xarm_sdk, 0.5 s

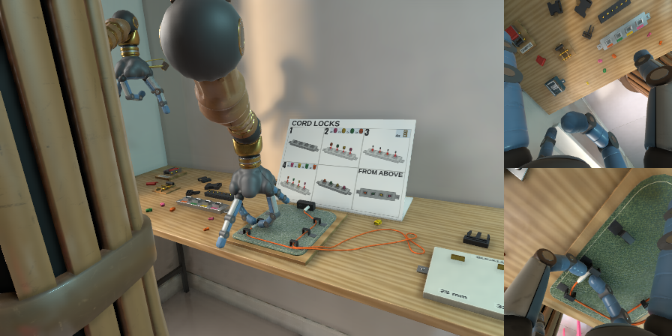R 442 -122 15, 4 -2 -100, -34 -94 0, 12, tips 0 -16 163, 147 0 157, 0 16 163, -146 0 157. L 578 342 344, 0 0 -100, 0 -100 0, 195, tips 0 110 179, 144 0 159, 0 -110 179, 26 0 114. Base. Camera -325 -431 419, 89 36 -27, 36 -93 -8
right.set_servo_cartesian([441.7, -121.7, 14.9, 179.8, -2.7, -19.6])
right.set_gripper_position(53)
right.move_thumb(0.0, -16.2, 162.7)
right.move_index(146.7, 0.1, 157.0)
right.move_middle(0.0, 15.5, 163.2)
right.move_ring(-145.8, 0.1, 157.5)
left.set_servo_cartesian([577.6, 341.6, 343.6, 179.9, 0.1, 0.0])
left.set_gripper_position(850)
left.move_thumb(0.0, 110.0, 178.8)
left.move_index(144.4, 0.0, 159.1)
left.move_middle(0.0, -109.9, 178.8)
left.move_ring(26.0, 0.0, 113.9)
base.move(0.0, 0.0, 0.0)

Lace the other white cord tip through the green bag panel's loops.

right.set_servo_cartesian([431.6, -118.5, 14.4, 179.8, -2.7, -19.6])
right.set_gripper_position(52)
right.move_thumb(0.0, -16.3, 162.8)
right.move_index(146.2, 0.1, 157.7)
right.move_middle(0.0, 14.9, 163.2)
right.move_ring(-146.0, 0.1, 158.1)
left.set_servo_cartesian([577.7, 341.6, 343.5, 179.9, 0.1, 0.0])
left.move_thumb(0.0, 109.8, 178.8)
left.move_index(146.4, 0.0, 157.6)
left.move_ring(26.1, 0.0, 113.6)
base.move(0.0, 0.1, 0.0)
